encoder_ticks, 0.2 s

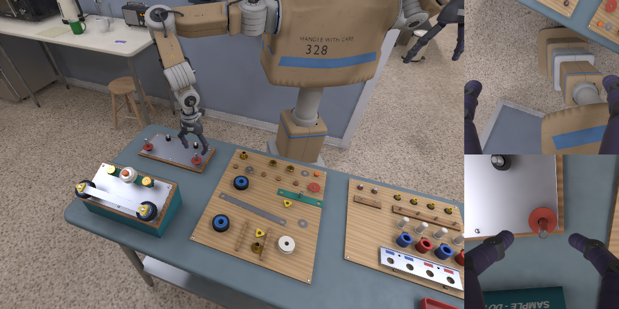R joints 80 92 -107 115 -65 -11 55, 204 -513 978, 0 0 -100, 57 82 0, 59, tips 0 -38 146, 0 37 147. L joints 148 27 -102 114 -84 53 -96, 282 200 1341, 0 0 -100, 0 -100 0, 126, tips 0 75 146, 0 -74 147. Torso joints 670. Base. Camera 915 -449 1653, -70 8 -71, 11 99 0
2960,3099,828,3352,1310,1927,2672,59,0,-38,146,0,37,147,3731,2359,887,3349,1095,2648,960,126,0,75,146,0,-74,147,670,0,0,2048

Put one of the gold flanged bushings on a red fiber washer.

2963,3102,833,3369,1299,1924,2686,55,0,-35,146,0,34,147,3731,2360,887,3350,1095,2648,961,126,0,75,146,0,-74,147,670,0,0,2048
